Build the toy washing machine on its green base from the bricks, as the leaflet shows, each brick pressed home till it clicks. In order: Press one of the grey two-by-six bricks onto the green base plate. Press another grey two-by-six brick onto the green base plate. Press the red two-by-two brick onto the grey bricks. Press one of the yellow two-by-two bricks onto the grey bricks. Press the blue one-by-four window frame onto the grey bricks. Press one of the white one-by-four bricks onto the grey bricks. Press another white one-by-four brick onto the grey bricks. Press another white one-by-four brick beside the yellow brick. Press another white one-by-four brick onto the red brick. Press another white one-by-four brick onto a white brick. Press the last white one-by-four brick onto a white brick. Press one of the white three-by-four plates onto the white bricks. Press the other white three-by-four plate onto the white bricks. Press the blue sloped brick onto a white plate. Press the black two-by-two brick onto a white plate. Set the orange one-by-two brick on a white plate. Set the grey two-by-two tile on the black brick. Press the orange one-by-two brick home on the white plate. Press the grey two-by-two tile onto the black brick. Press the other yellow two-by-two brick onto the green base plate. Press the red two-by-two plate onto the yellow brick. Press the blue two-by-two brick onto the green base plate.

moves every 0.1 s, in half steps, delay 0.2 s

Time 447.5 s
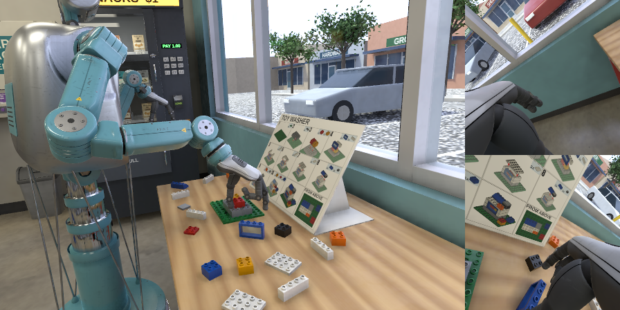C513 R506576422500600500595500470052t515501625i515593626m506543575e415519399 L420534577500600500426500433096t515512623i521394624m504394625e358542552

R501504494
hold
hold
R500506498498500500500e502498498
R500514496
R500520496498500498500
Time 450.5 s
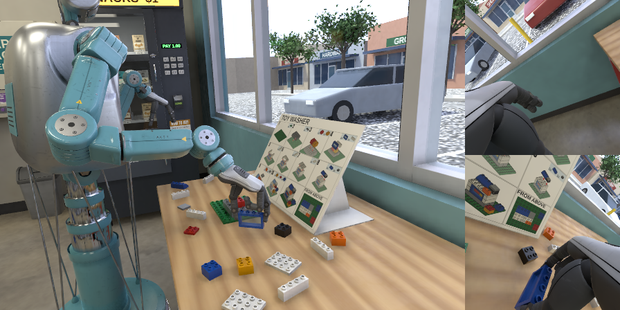C513 R506579419500600499596500473037t515511625i515583626m506543568e416516397 L420534577500600500426500433096t515512623i521394624m504394625e358542552

R498476536500438502500
R499478542500432502500t502529494i503470494m501500497e536432466
R499482546502430502500t502528495i503472495m501501498e536448478
R499486548502430500500i502473495e541464489
R500488550500430500500t502527495m500501499e540476495
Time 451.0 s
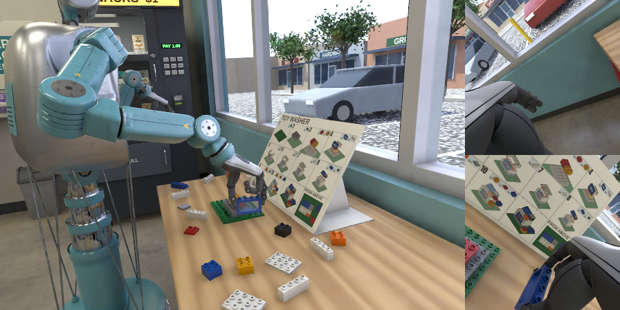C513 R506573427500600498598500520037t515511625i515583625m506543565e421502389 L420534577500600500426500433096t515512623i521394624m504394625e358542552

R500490550500430500500e539496506
R500492550500428502500e536520516
R498494553500428502500e543526521
R496496553500428500500
R498498553500428500500
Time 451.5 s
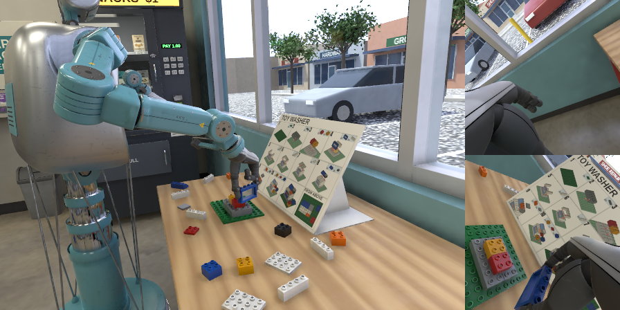C513 R505569441500600499561501579038t515510624i515582625m507545563e434500390 L420534577500600500426500433096t515512623i521394624m504394625e358542552

R498502551500428502500
R500506550500430502500
R499510544500438500500i503474496
R500512536500446500500
R501516524500456500500
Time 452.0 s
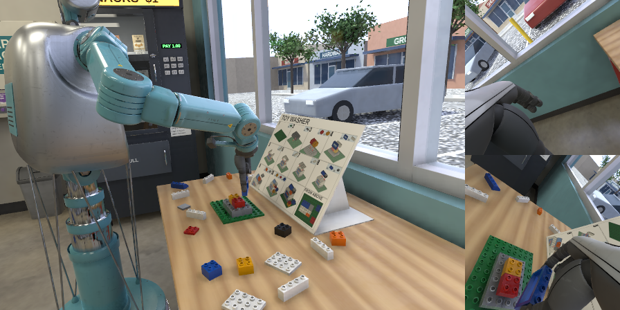C513 R505570455500600499500501600038t515510624i515582625m507545563e452500398 L420534577500600500426500433096t515512623i521394624m504394625e358542552

R502520516500466500500
R499532508500482500500i502473495
R498540504
R498530500
R500512500500500500500
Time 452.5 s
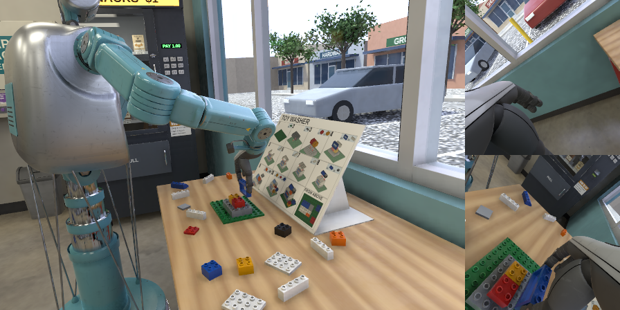C513 R505576460500600499470501595038t515511624i515583626m507545563e458505405 L420534577500600500426500433096t515512623i521394624m504394625e358542552

hold
hold
R493500495502500500500
R491502493506500499500
R493504495
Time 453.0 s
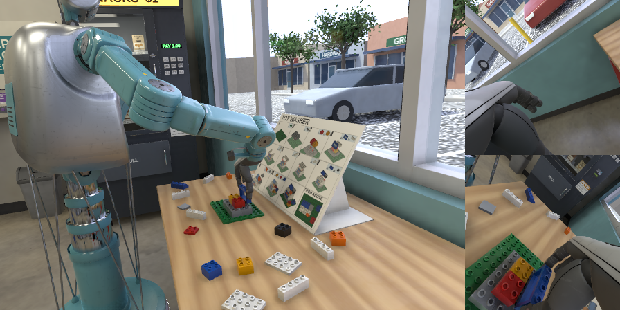C513 R505579461500600499470501595038t515511624i515583626m507545563e458506406 L420534577500600500426500433096t515512623i521394624m504394625e358542552

R498504498
R500504500
R500506500
hold
hold
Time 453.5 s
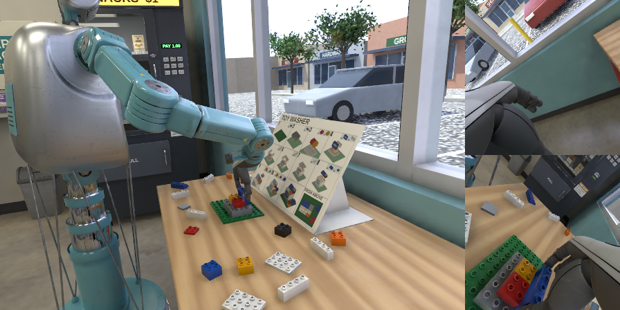C513 R503580460501600502469498595038t515511624i515583626m507545563e457506405 L420534577500600500426500433096t515512623i521394624m504394625e358542552

hold
R498502502
R498502504
hold
hold
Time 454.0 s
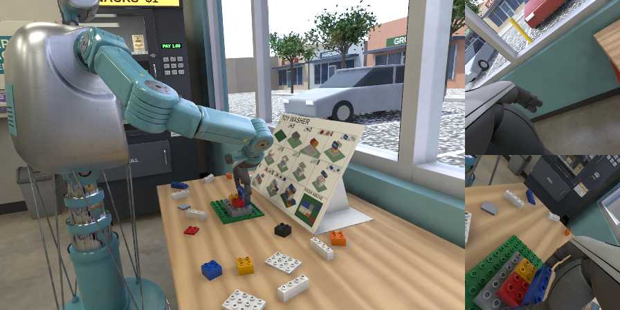C513 R503580460501600502470499595038t515510624i515583625m507545563e457506405 L420534577500600500426500433096t515512623i521394624m504394625e358542552

hold
R500506500
R500510500
R498514500
R498518500t501527496i502475496
R498520498
